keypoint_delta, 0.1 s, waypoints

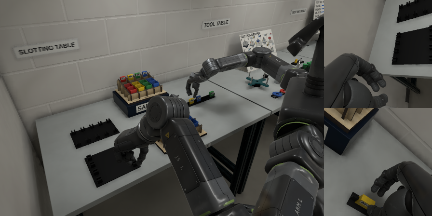R 170 564 1051, 0 100 0, -54 0 84, 22, tips 15 29 125, 23 65 126, 6 66 126, -10 40 66, -22 39 60. L -82 432 414, 0 100 0, 93 0 -36, 10, tips 15 -34 125, 24 -59 125, 6 -59 126, -10 -40 66, -21 -39 60. Base. Camera 634, -1 53 85, 100 1 0

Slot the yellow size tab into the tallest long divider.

R497529501504499495499500502t500500500i500500500m500500500r500500500l500500500 L500500500504500498496500501t500500500i500500500m501500500r500500500l500500500 B500500500
